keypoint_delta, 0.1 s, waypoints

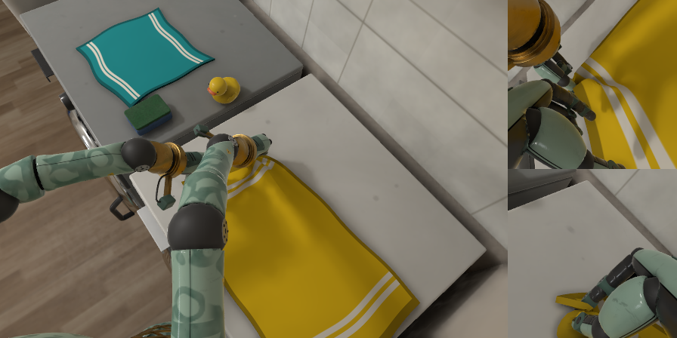R 38 695 370, -5 100 7, 82 -1 57, 1, tips 13 23 104, 15 34 102, 5 38 53. L -65 674 295, 5 100 -7, -83 0 -55, 37, tips 13 -6 105, 13 -73 106, 5 -37 61. Camera 710, 5 90 44, 100 -6 0

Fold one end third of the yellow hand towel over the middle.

R500502500504500502496500497t505534484i507472478m500499501 L503508506504500509493500499t500498499i500501499m500500500
